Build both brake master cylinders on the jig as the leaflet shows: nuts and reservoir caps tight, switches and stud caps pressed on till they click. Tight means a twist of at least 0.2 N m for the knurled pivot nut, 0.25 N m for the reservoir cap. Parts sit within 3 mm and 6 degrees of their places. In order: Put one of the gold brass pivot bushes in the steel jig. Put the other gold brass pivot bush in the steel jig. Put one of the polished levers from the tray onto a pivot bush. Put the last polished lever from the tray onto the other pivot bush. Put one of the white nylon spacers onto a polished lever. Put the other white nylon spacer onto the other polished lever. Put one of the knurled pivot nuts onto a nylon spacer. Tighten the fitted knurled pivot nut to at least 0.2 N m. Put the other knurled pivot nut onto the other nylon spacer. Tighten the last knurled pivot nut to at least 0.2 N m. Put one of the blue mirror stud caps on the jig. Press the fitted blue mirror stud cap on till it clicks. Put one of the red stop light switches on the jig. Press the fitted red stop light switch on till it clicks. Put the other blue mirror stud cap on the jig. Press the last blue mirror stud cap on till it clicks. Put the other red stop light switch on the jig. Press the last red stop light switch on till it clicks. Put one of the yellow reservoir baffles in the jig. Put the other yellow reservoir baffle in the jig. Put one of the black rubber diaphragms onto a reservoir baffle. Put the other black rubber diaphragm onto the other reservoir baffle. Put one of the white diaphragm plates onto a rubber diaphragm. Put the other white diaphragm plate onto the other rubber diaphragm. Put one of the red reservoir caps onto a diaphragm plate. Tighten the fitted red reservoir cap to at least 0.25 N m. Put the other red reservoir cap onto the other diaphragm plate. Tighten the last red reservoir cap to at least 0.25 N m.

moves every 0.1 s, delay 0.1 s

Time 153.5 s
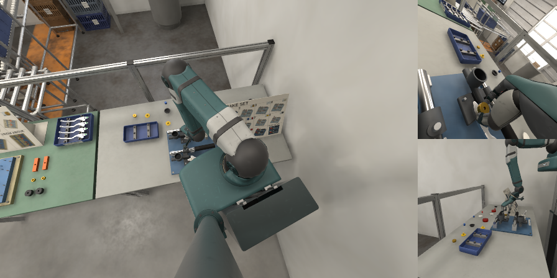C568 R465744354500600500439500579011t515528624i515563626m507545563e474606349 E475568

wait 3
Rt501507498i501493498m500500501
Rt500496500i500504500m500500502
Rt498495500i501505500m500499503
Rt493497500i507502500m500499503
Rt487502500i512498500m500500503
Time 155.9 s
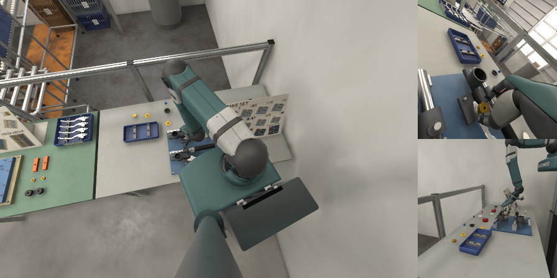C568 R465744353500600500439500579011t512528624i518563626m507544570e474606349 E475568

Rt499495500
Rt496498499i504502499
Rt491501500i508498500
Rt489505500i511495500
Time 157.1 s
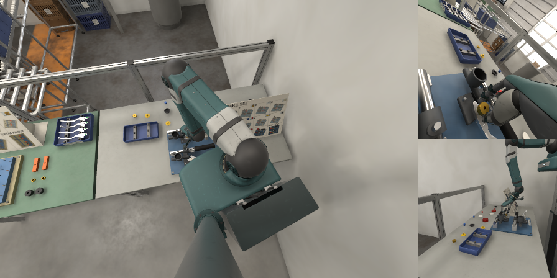C568 R465744354500600500439500579002t503534624i529557626m507544570e474606349 E475568

Rt510508499
hold
Rt510509498i495489496
hold
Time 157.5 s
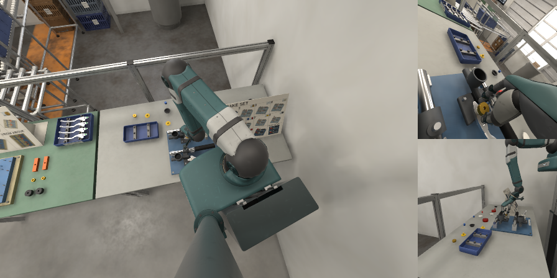C568 R465744354500600500439500579004t504532624i527559626m507544570e474606348 E475568

Rt510510498i495489496
Rt507513497i496487495
Rt503508498i498493497
Rt498500499i502500499
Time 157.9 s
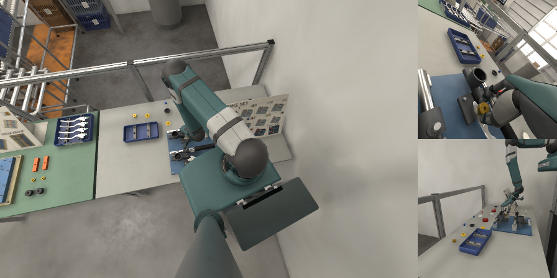C568 R465744354500600500439500579005t505532624i526559626m507544570e474606349 E475568

Rt496497500i503503500
Rt499495500i501504500
Rt504494500i495506500
Rt510494500i490505500
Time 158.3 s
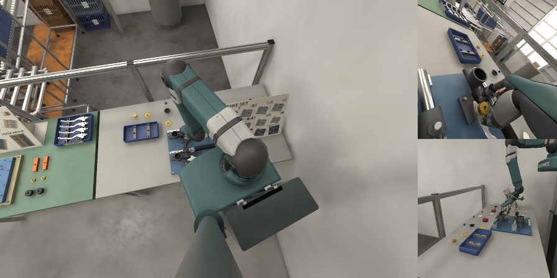C568 R465744354500600500439500579010t502528624i528563626m507544570e474606349 E475568

R500500500t512496500i489504500
Rt499501500i501500500
Rt502501501i498502500m499500503
Rt503500500i497502499m499499505
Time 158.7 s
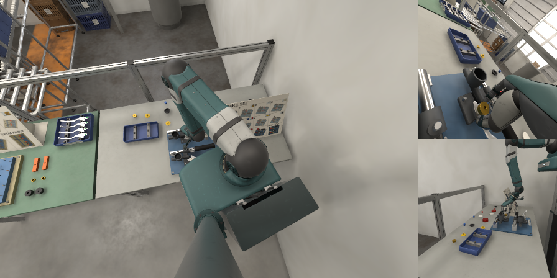C568 R465744353500600500439500579016t510525624i521567626m507544570e474606349 E475568

Rt506498500
R499500499t503495500i497506500m500500502
R497499497500499500500t501495500
R496499496
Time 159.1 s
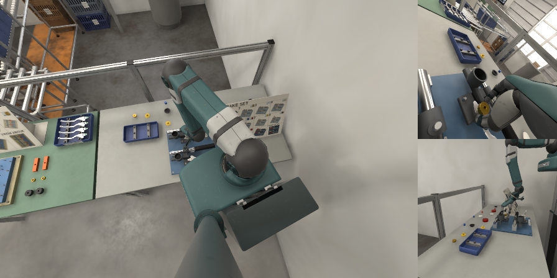C568 R465744353500600500438500579022t515521624i515573626m506543574e473606348 E475568

R496500497500499500500t500502500i500497500
R500500493500499500500t500506499i500495499
R506500487500499500500t500502500i500498500
R510500492500501500500t500505499i500495499m500500499
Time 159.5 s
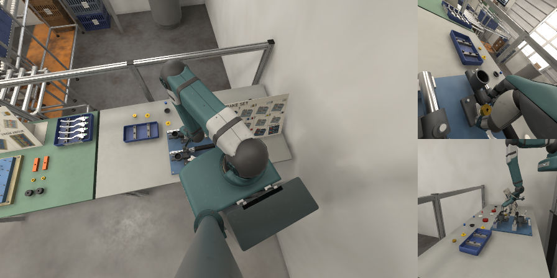C568 R465744351500600500437500578018t515524624i515570625m506544574e472606347 E475568

R512500504500504500500t501509499i501489498m500500497
R516501508499505500500t501514497i501481496
R520501505499505499500t501510498i501482496m500500497
R512500506499504499500t499491502i499496500m500500502
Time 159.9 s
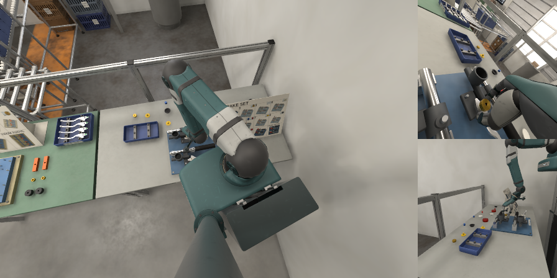C568 R470744352500600500442500581007t516535622i515571625m506544571e476606350 E475568

R498500511500502500500i501499500m500500502
R487500515501499500500t499489502
R484500514i500502500m500500502
R486500505500497500500
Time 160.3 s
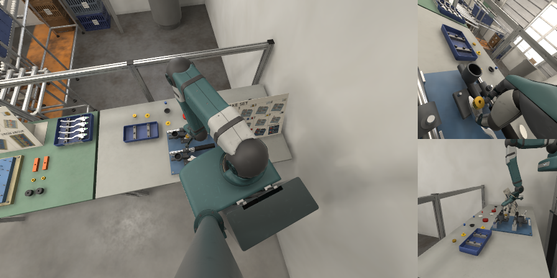C568 R467744357500600500442500581019t515523625i516570625m506543573e477605350 E475568

R488499495500496500500m500500501
R485499492500495500500t503503500
R482499494500496500500t506505500
R490500493500497500500t507508499
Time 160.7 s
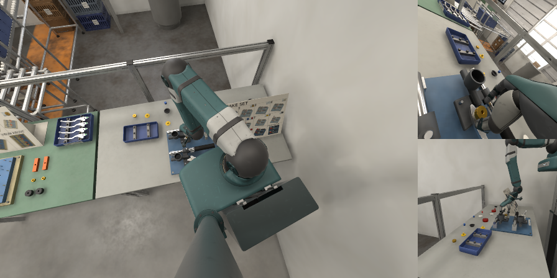C568 R462744355500600500437501578026t511516625i515570625m506543574e472605347 E475568

R504500487t505511499
R514500484t502508499
R516500485500501501500t499501500
R515500494500503501500t498498500
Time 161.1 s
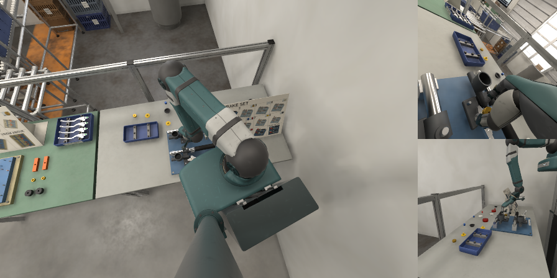C568 R465744349500600500436500577016t518526624i515571625m506543574e471606347 E475568

R513501505500505500500
R516501508499505500500
R520500506499505500500t499499500i499492499
R511499508500504500500i500490499
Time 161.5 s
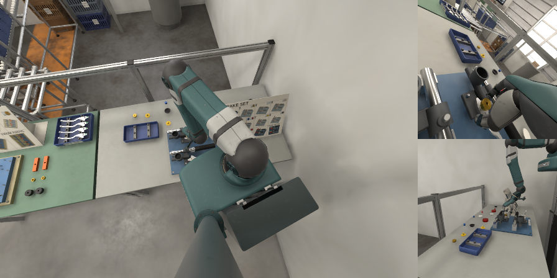C568 R470744351499600500442500581022t516524624i514577626m506543574e476607350 E475568

R496499514i501489499
R485500517500499499500
R484501515i500501500
R486500506500497500500
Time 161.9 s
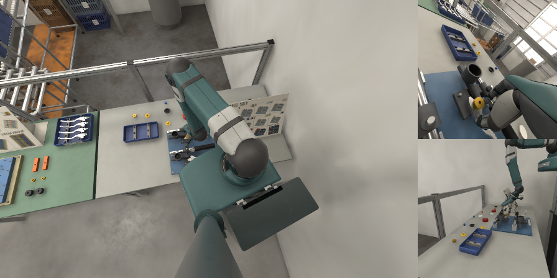C568 R467744357500600499442501581018t515522624i515567625m506543574e476605350 E475568

R487499495500496500500
R485499492500495500500i500502500
R482500494500495500500t505507500i500501500
R491500493t506509499
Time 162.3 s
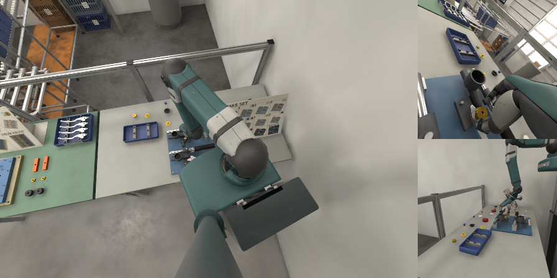C568 R461744355501600499436501577026t513516625i515570625m506543574e472604347 E475568

R504499487501499501500t505512499
R514499484t502509499
R516500486500501500500t500501500
R515501495500503500500t498497500
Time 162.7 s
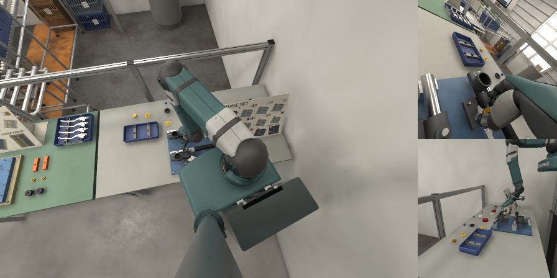C568 R464744350500600500436500577015t517527624i515570625m506543574e471606347 E475568

R513501505500505500500
R516501508499505500500
R519500506499505500500i499493499
R511500508500504500500i499491499
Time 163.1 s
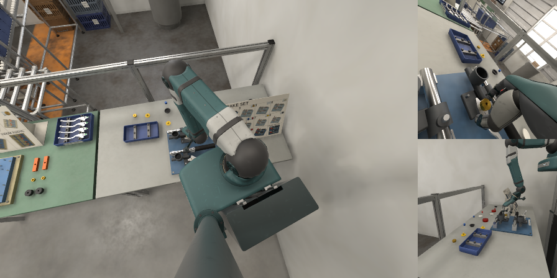C568 R469744351500600500441500581021t516524624i515577626m506543574e476607350 E475568

R497500514i500490499
R487500516500499499500i500496500
R485500514i500501500
R487500504500497500500
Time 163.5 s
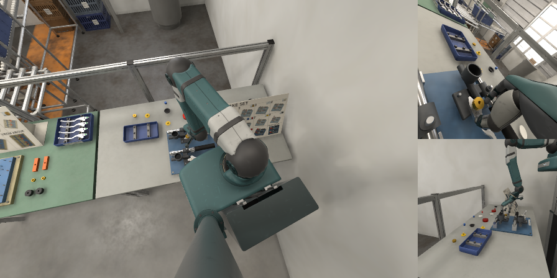C568 R467744357500600500442500581018t515523624i515568625m506543574e477605350 E475568

R487499494500496500500
R484500492500495500500t502503500i500501500
R481500495500496500500t504505500
R490500493500497501500t505508500
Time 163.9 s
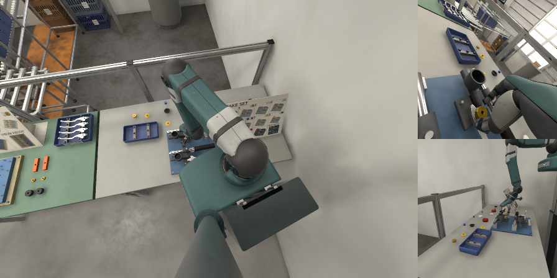C568 R462744355501600499437501578026t512516625i515570625m506543574e472605347 E475568

R504499487t504511499
R514500484t502509499
R516500486500501500500t500502500
R515500495500503500500t499498500
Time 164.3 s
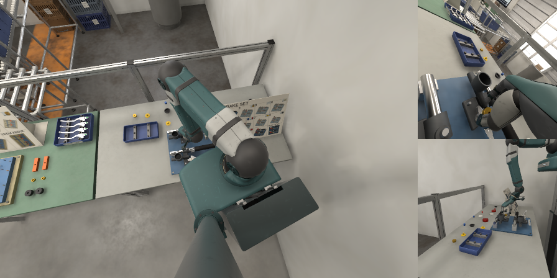C568 R464744350500600500436500577015t517526624i515570625m506543574e471606347 E475568

R514501505500504500500
R517501508500505500500
R520501506500506500500t499499500i500493499
R511500508i500491499
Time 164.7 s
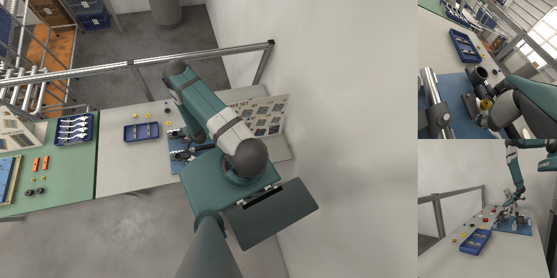C568 R469744351499600500441499581021t516524624i515577626m506543574e476607350 E475568

R497499513i501491499
R491499513
R495500507i500501500
hold
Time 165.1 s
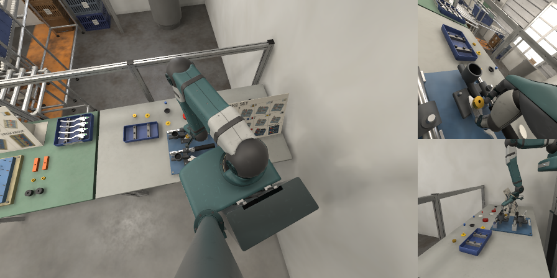C568 R469744356500600500443500582017t515524624i515568625m506543574e477606351 E475568

hold
R494500505500499500500
R487501508
R485501502500497500500
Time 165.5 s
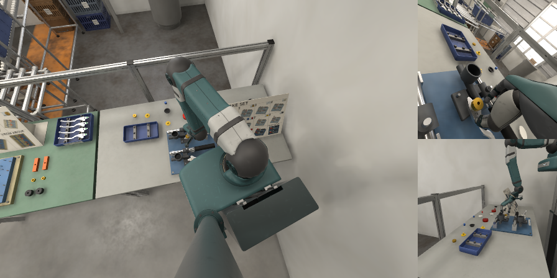C568 R466744358500600500442500581019t514522624i515570625m506543574e476605350 E475568

R486501493500495500500
R484500492500495500500t504504500
R483500494500496500500t507506500
R493500492500497500500t507509500
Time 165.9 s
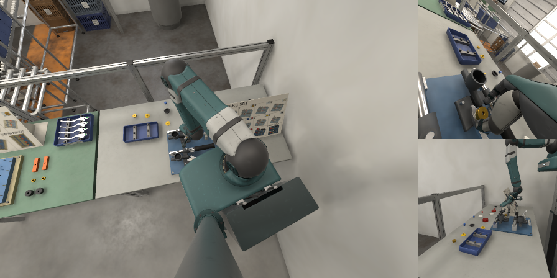C568 R461745355500600500437501578026t512516625i515570625m506543574e471605347 E475568

R506500486t505511499
R515500484500501501500t501506499
R516500488t499500500
R514500498500503500500t498498500
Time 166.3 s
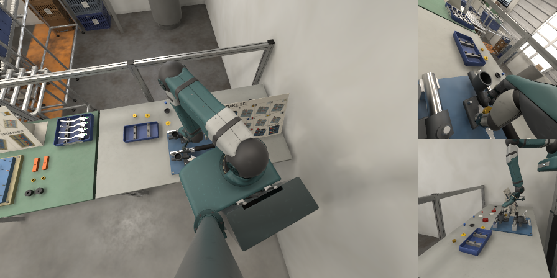C568 R464745350500600500436500577016t517526624i515570625m506543574e471607347 E475568

R513500508500505500500t498497500i500499500
R517500509499506500500i499496500
R518499506499505500500i499493499
R506499510i500492499
